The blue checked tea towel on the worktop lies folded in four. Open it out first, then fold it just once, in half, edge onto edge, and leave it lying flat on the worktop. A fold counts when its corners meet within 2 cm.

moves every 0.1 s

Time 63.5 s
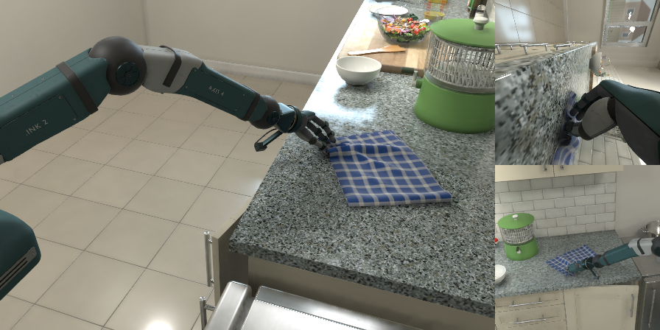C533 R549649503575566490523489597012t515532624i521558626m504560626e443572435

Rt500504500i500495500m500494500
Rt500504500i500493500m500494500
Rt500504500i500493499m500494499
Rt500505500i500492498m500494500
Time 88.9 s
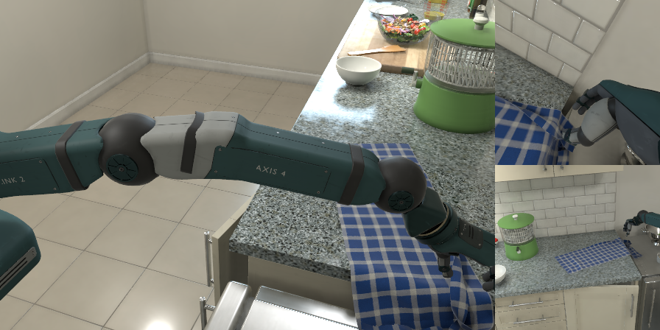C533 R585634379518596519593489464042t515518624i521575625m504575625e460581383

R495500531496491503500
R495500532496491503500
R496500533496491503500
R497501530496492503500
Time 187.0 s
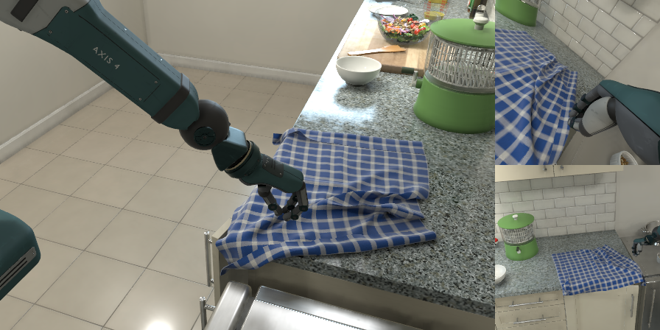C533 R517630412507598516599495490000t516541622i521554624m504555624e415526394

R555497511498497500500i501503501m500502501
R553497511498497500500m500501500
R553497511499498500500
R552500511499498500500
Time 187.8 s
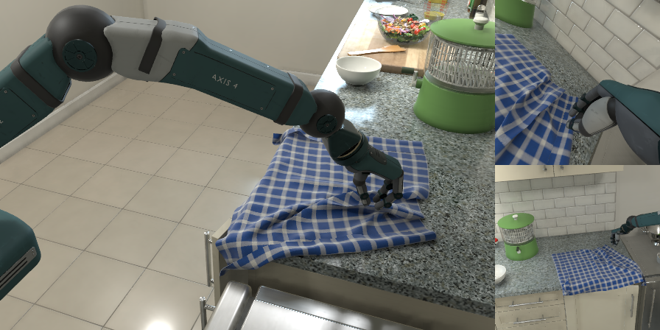C533 R560631422503599513600497497005t515537624i521557625m504557625e446553400

R548518513500499499500
R541522510
R530525506
R517526502
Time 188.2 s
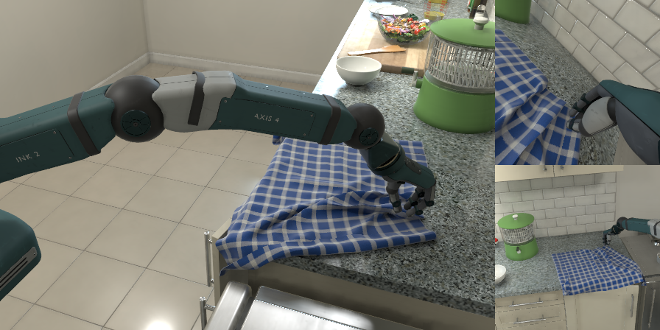C533 R576640426503599513600497498005t515537624i521557625m504557625e458578402

R508525501
R503517500
hold
hold
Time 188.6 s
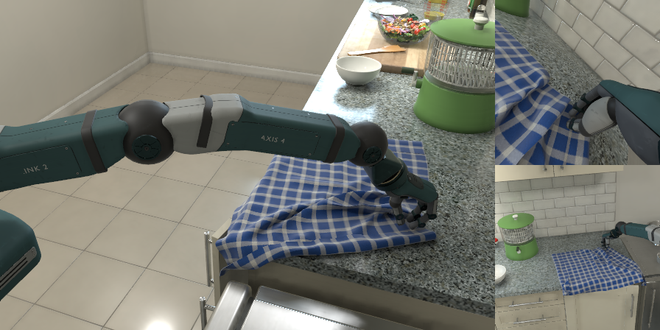C533 R578647426504599513600496498005t515537624i521557625m504557625e460585403

hold
hold
R500503500
R500505500
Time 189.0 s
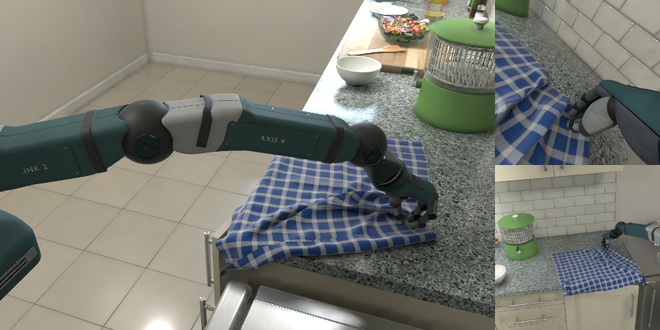C533 R578648426504599513600496498005t515537624i521557625m504557625e460585403

R501507500
R501506500
R501504500
R500502500
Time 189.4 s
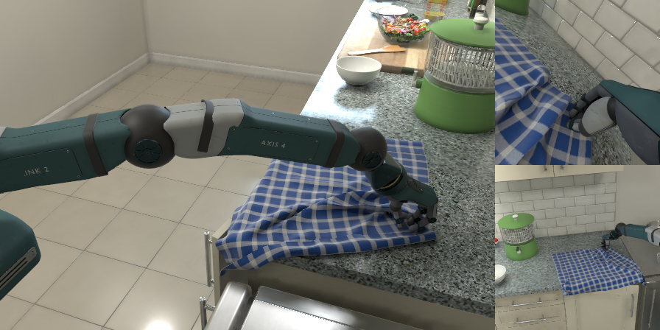C533 R578649426504599513600496498005t515537624i521557625m504556625e461587403

hold
hold
R500502501
R500503502m500501501
hold
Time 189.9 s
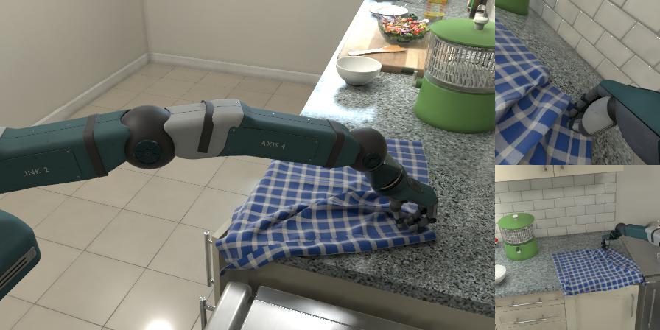C533 R579649426504599513600496498005t515537624i521557625m504556624e461588403

R500502501500500500500
Rm499502502
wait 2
R500503488500502500500m500503502
R501502476500504500500
R501502467500505500500m500504502
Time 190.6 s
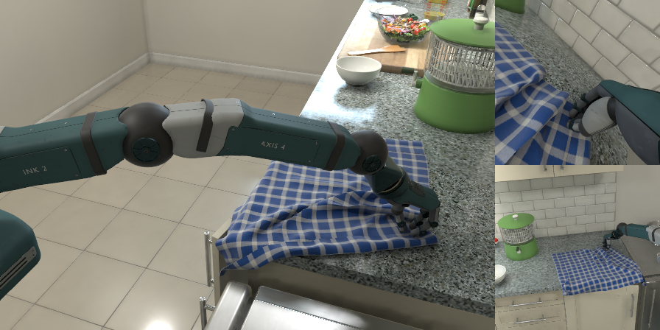C533 R579649422505599513600495496004t515537624i522557625m504556625e460586401

R501501466500505501500
R502502464500505501500
R502503464500505500500
R502503464500505500500m500503501
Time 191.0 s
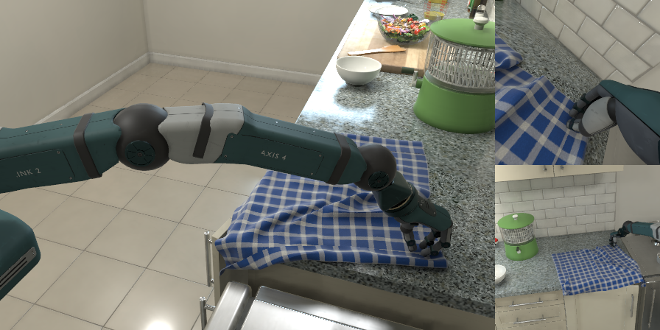C533 R580649408506599513599495489005t515537624i522557625m504557625e461583395

R501503466500505500500
R501500468500504501500
R501496473500504501500
R501486484
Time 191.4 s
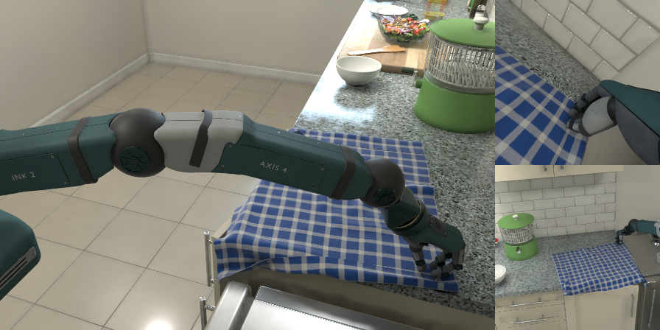C533 R580649395506599513598496483006t515537624i522557625m504559626e461583390

R500475494
R500470499m500498499
R500474500
R501484500
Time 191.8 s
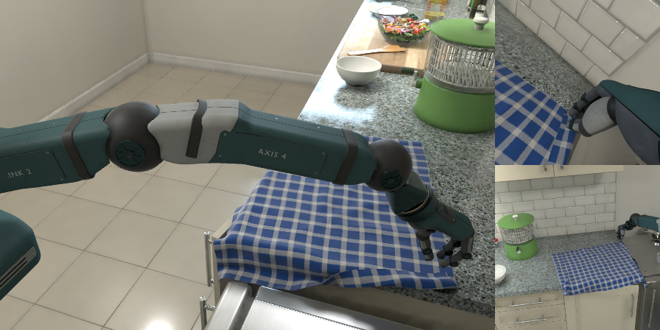C533 R580639394506599513598496482006t515537624i522557625m504558626e460580389

hold
Rm500499500
hold
hold
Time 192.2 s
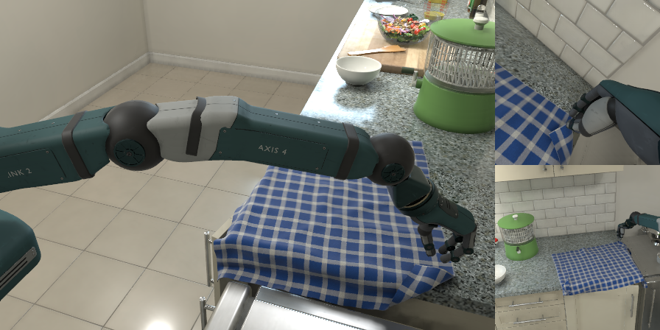C533 R580637394506599513598496482005t515537624i522557625m504557625e460579389

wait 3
R496501509497496500500
R491503519495491501500
R488504527493487503500
R488506529492486503500
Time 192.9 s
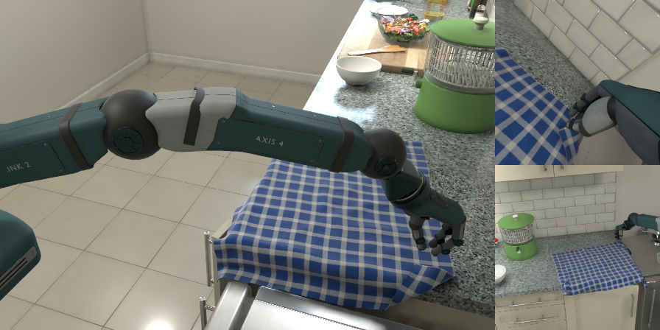C533 R577638400504600507600497493005t515537624i522557625m504557625e459576392

R489512526493487502500
R491517521495490502500
R495520512
R499521504499498501500
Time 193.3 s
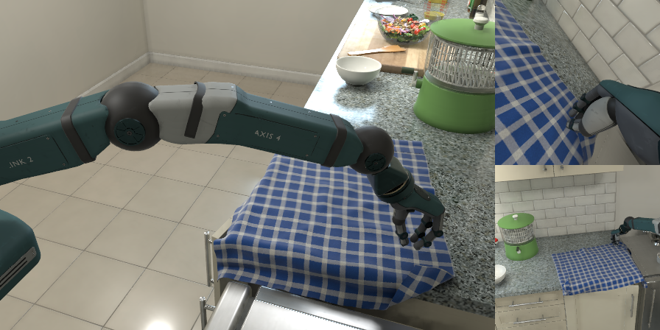C533 R574644408500600500600500507005t515537624i522557625m504557625e458576396

R503515495500500500500
R506508488500502500500
R508503483500503500500
R509501481500503500500
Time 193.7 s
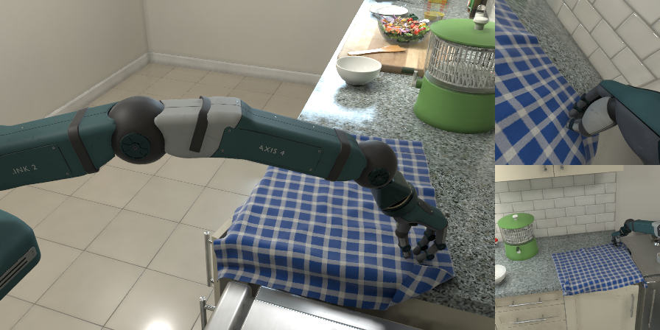C533 R576649404500600500600500505005t515537624i522557625m504557625e460581394

R509500481500503499500
R509500482500503498500
R509501482500503497500
R509500481500503496500
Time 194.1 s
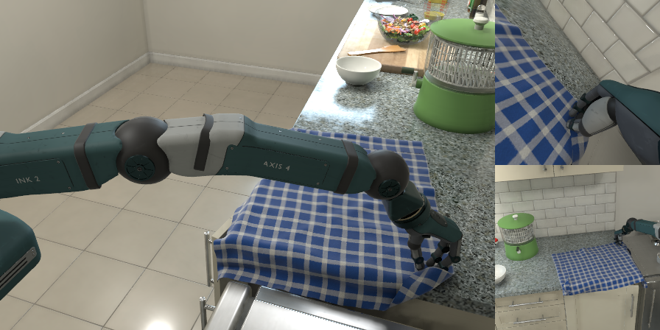C533 R580649397502600500600498501005t515537624i522557625m504557625e462587391

R507500480500503496500
R506498479500502496500
R506499479499502496500
R507499480500503495500
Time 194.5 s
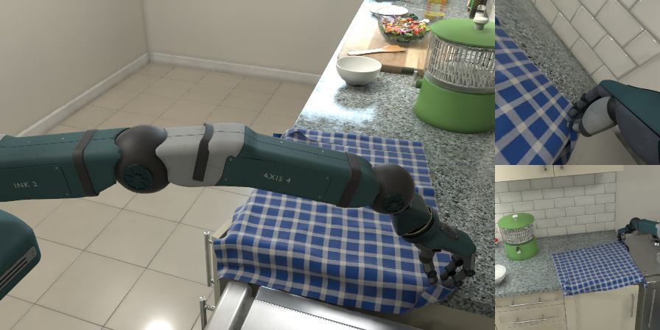C533 R583648388508600499600492498005t515537624i522557625m504557625e462589388

R507500481500503495500
R507500480500503495500
R507500479499502495500
R507497481499502495500
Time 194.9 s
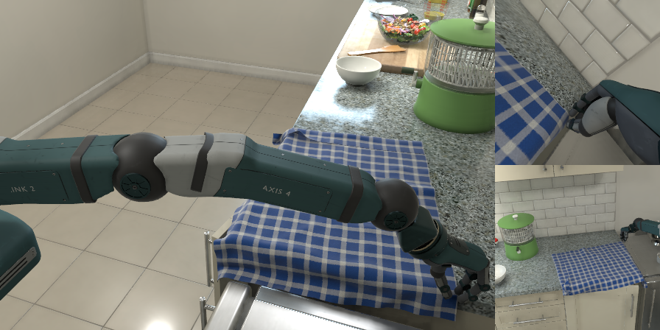C533 R586649380514599499599485494005t515537624i522557625m504557625e462590385

R505486486500502496500
R503474492500501497500
R501469497
R500472499500500499500
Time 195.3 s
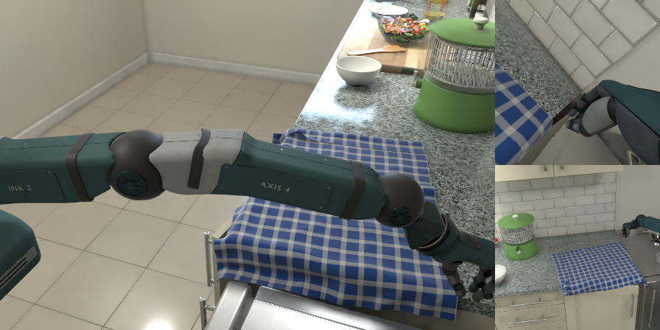C533 R587640377519598498598481492005t515537624i522557625m504557625e461587383

R500483500
hold
hold
R500500500
hold
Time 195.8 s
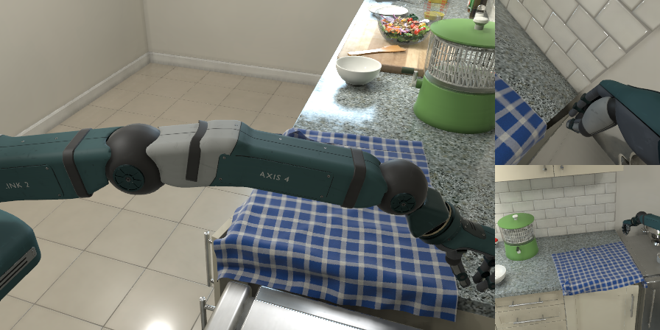C533 R588636376519598498598481492005t515537624i522557625m504557625e461585383

hold
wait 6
R499499502t500499500i500501500m500501500
R494495514500498501500t500487500i500513500m500513500
R489491528500496503500t500479500i500521500m500516500
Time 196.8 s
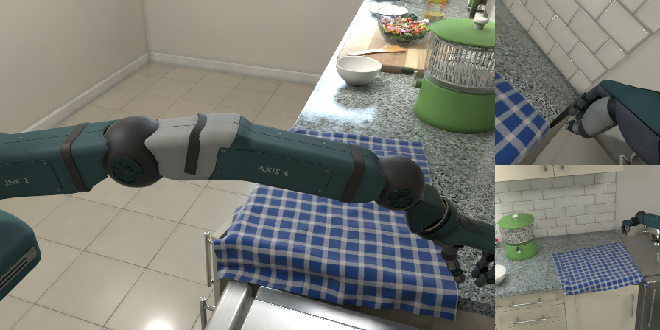C533 R586635380518598498598482494018t515530625i522563625m504564625e460583384

R486487540500494505500t500482500m500517500
R485486547500494507500m500511500
R484484551500493507500
R483484553500493507500
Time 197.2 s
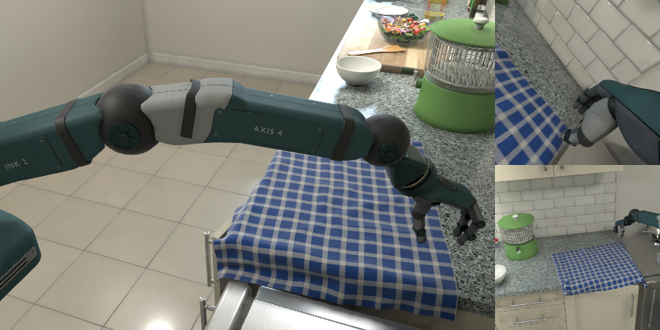C533 R580629399510600500599490503046t515516624i522578625m504578625e458574391

R483484553500493506500
R483487551499492506500
R483489550499492505500
R482490550499491504500
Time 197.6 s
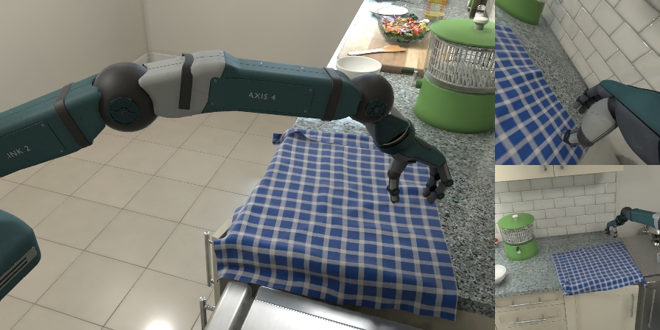C533 R572624419503600499599497514047t515516624i522578625m504578625e456569399

R480494551499491502500
R479497553499490501500
R480499554499490501500
R481499555498490500500
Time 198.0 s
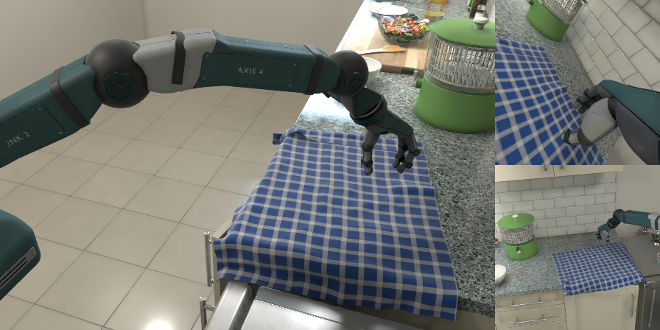C533 R564623440501600497596500527047t515516624i522578625m504578625e452564407

R482500554498490500500
R482499553499490499500
R481500552499490499500
R481502553498489499500
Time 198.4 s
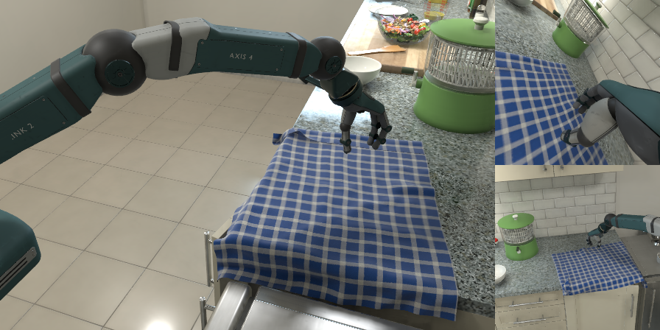C533 R557623461503600495591499541047t515516624i522578625m504578625e448563416

R481503552498489499500
R480504551498489499500
R480503549499490499500
R479503548499490498500
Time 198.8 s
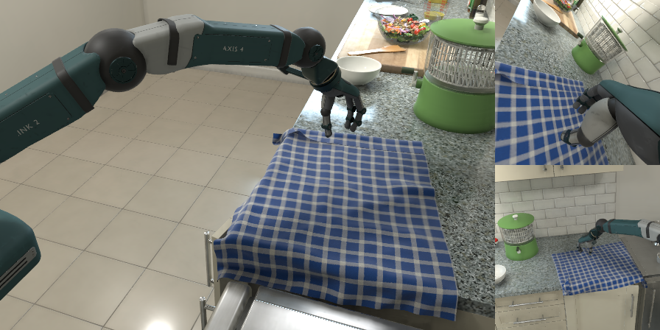C533 R549624481506600493584499555047t515516624i522578625m504578625e446565424

R479505546498490498500
R478506545498489498500
R478508543498489498500
R478509542498490498500
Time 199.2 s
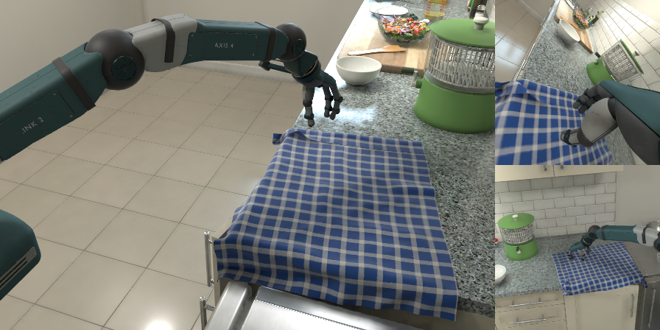C533 R541627498510599492574499567047t515516624i522578625m504578625e443568432

R479508542499490498500
R481507542499490497500
R484507537499491497500
R487506529499493498500
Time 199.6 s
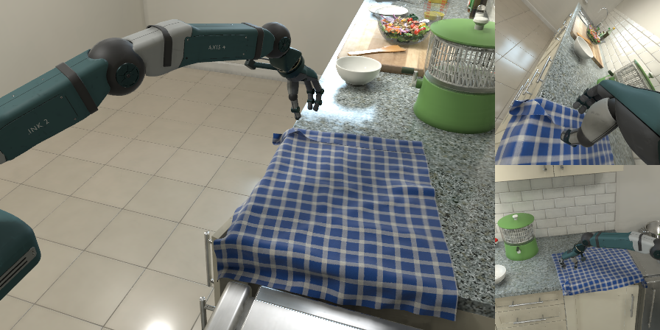C533 R534630514514599491565497576047t515516624i522578625m504578625e441574439

R492503517499496499500
hold
hold
hold
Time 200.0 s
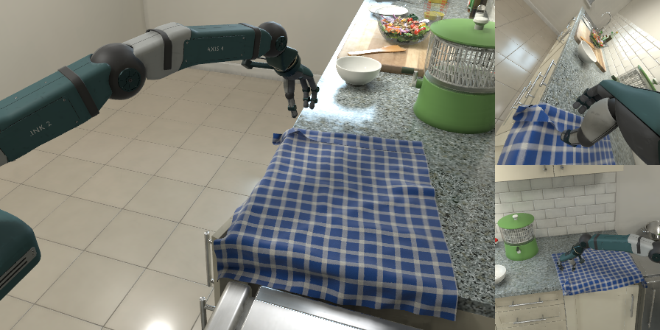C533 R533630517515598491563498578047t515516624i522578625m504578625e441576441

R500506502499497497500
R499513504498493494500
R499518506498491491500
R499519506497490490500
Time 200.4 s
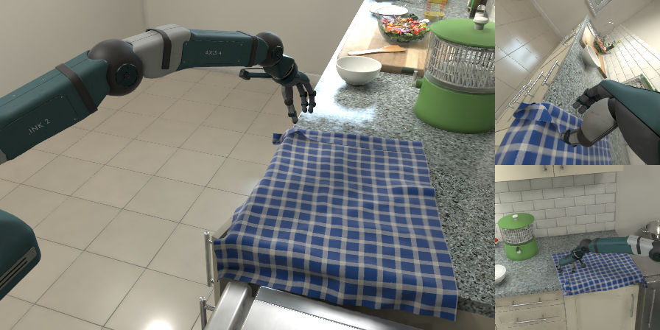C533 R533635518525596491555494583047t515516624i522578625m504578625e440575441

R499519506497489490500
R498521506497490491500
R498521505498493493500
R498521502499496496500
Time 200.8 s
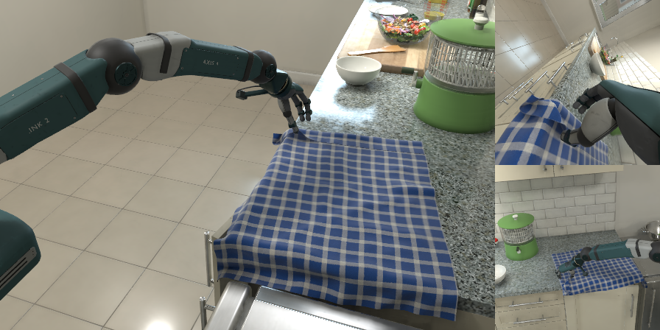C533 R533644520537593491543492590047t515516624i522578625m504578625e439575442

R499517500
R499513500
R499507500
hold
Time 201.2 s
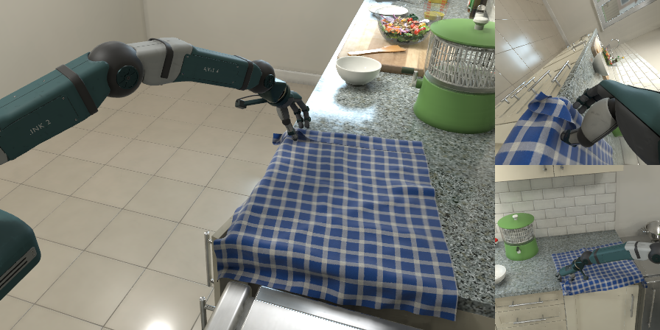C533 R533648520537592491543492590047t515516624i522578625m504578625e439576443

R500500500
hold
Rt500507500i500495500m500495500
hold
R500500500i500495500m500495500
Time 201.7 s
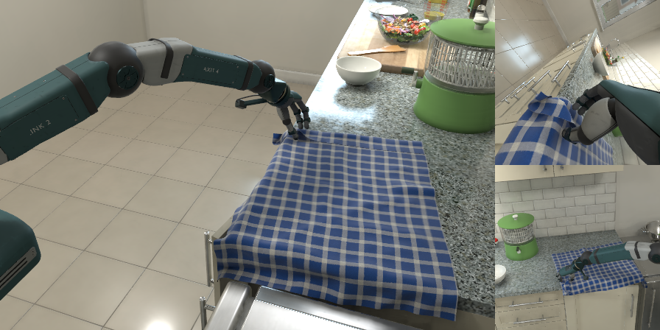C533 R533648520537592491543492590037t515521625i522573625m504574625e439576443

Rt500505500i500495500m500495500
Rt500504500i500495500m500495500
Rt500504500i500495500m500495500
Rt500504500i500495500m500495500
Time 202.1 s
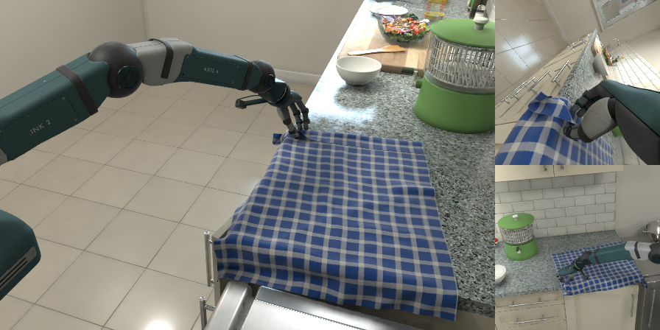C533 R533648520537592491543492590027t515526625i521568625m504568626e439576443

Rt500504500i500495500m500495500
Rt500505500i500495500m500494500
Rt500505500i500495500m500494500
Rt500505500i500495500m500494500
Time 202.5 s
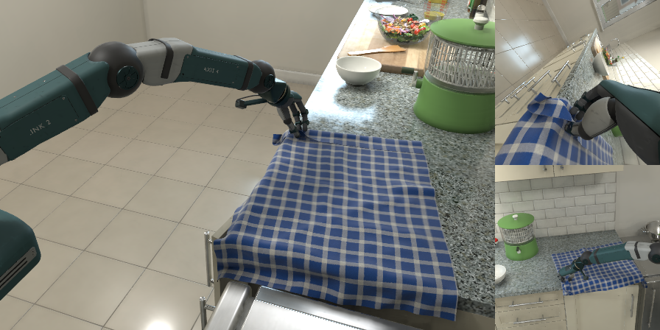C533 R533648520537592491543492590015t515531625i522562625m504561626e439576443

Rt500505500i500495500m500494500
Rt500505500i500495500m500494500
Rt500505500i500494500m500494500
Rt500505500i500494500m500494500
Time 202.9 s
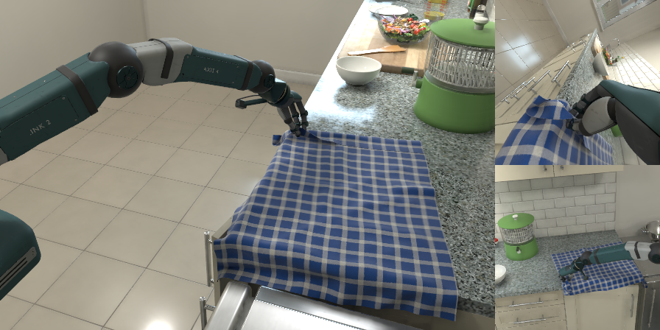C533 R533648520537592491543492590002t516537625i522556626m504553626e439576443

Rt500505500i500494500m500494500
Rt500506499i500493499m500494499
Rt500507499i499493498
Rt500506499i499495498m500498499
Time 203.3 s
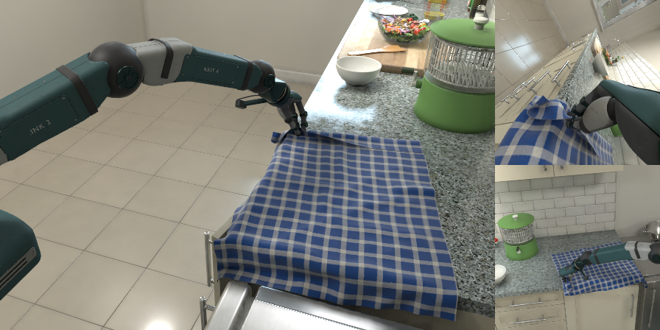C533 R533648520537592491543492590000t515539626i522552626m504549626e439576443

Rt500508498i499494498m500497499
Rt501512496i499491497m501495498
Rt501513495i499490496m501495497
Rm501495497
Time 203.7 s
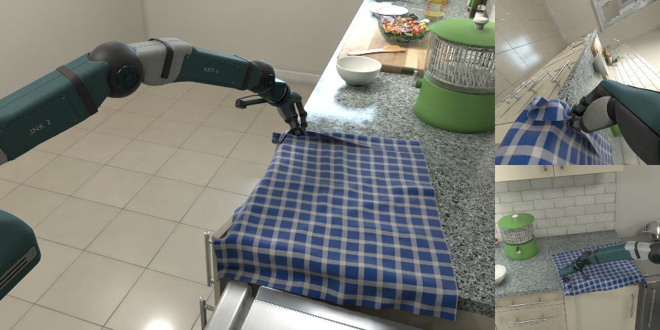C533 R533648520537592491543492590000t515539625i522551626m504549626e439576443

hold
Rt501513496
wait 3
Rt502523491i497484494m500492496
Rt504535482i496476488m501487493
Rt506543475i497470483m501484490
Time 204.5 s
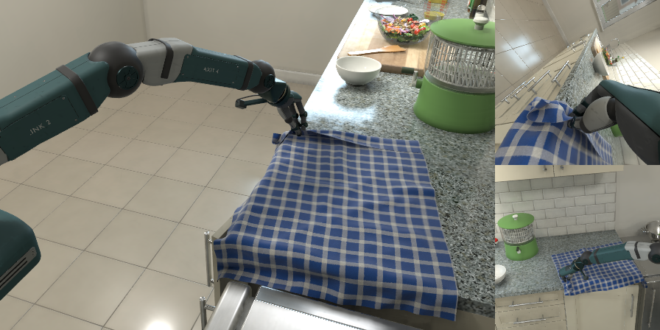C533 R533648520537592491543492590000t513540625i519551626m503548625e439576443

Ri499470483m502486491
hold
Ri496473484
R503502499i496475485
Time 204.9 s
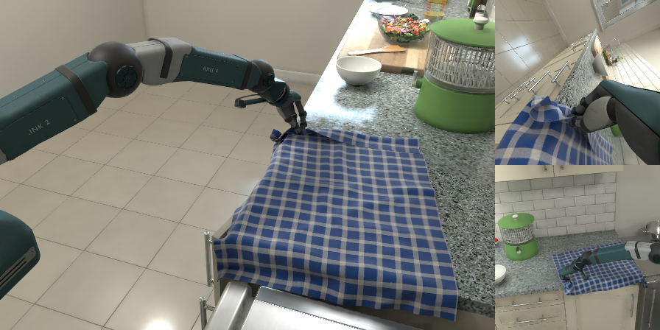C533 R533648520537592491543492590000t512543624i521546624m504547625e439576442

hold
Rm502485491
R500500499
hold
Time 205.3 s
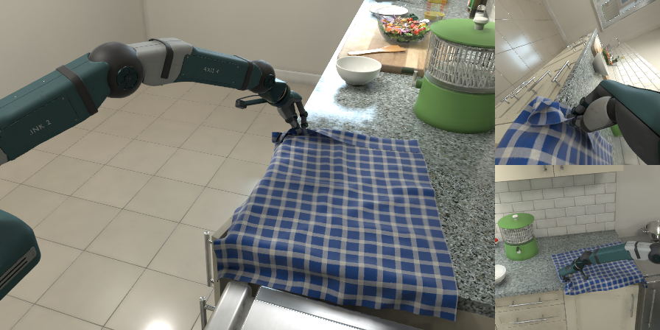C533 R533648520537592491543492590000t512544624i522547624m503548626e439576443

R500500500
hold
hold
R500498501
R502488503501501501500
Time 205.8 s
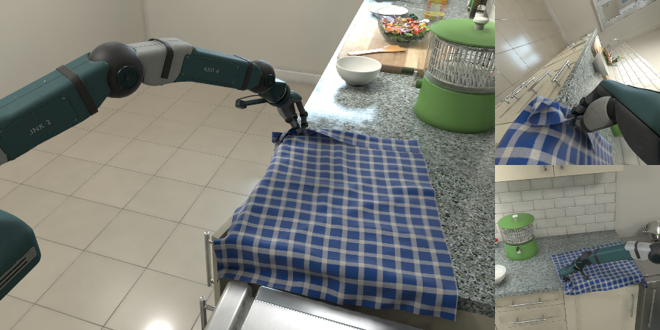C533 R533648521537592491543492590000t512544624i522547624m503548626e439576443

R503476506502503502500
R505468507503503502500
R505467508504504502500
R505468508505504501500
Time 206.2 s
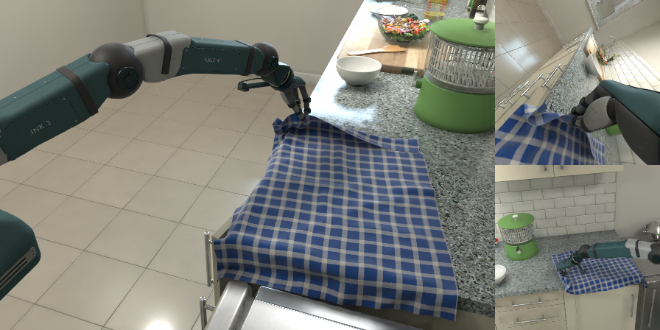C533 R534637523534594493547490588000t512544624i522547624m503548626e439577443

R505468508506504501500
R506467507507504499500
R508467506509505498500
R508467506510505498500
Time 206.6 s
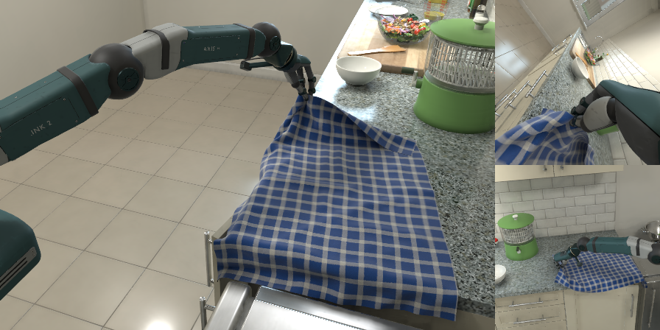C533 R536624527534594500552481583000t512544624i522547624m503548626e439577443

R506468506510505498500
R505469506509504498500
R505472505508503498500
R503482502505502498500
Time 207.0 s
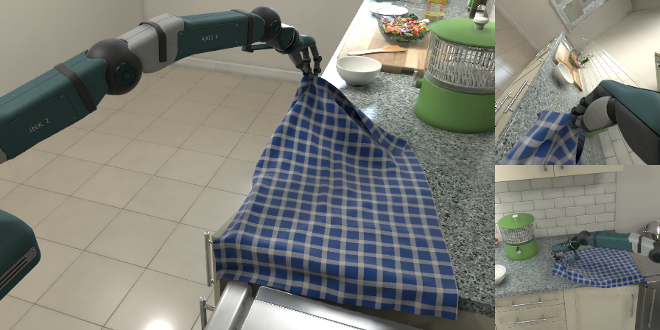C533 R539611529537592509556470577000t512544624i522547624m503548626e439575442

hold
R500499500
hold
hold
